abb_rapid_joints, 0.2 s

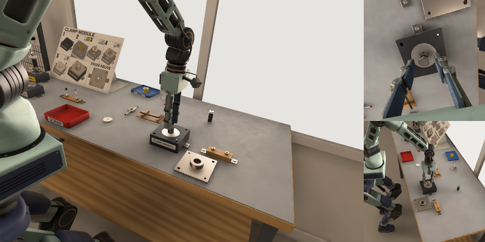R joints 51 28 32 110 -19 48 -109, 440 -194 92, 0 0 -100, -99 -16 0, 44. Torso joints 303. Base. Camera -116 -554 468, 76 43 -49, 54 -83 11
MoveAbsJ [51.3,27.6,31.9,109.8,-19.2,48.0,-108.7], vmax, fine, tool0;
g_MoveTo 43.6;
Set_torso [303.0];
Set_base [0.0,0.0,0.0];

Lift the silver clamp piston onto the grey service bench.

MoveAbsJ [50.6,28.7,31.2,110.5,-20.1,46.4,-107.8], vmax, fine, tool0;
Set_base [-0.1,0.2,0.0];
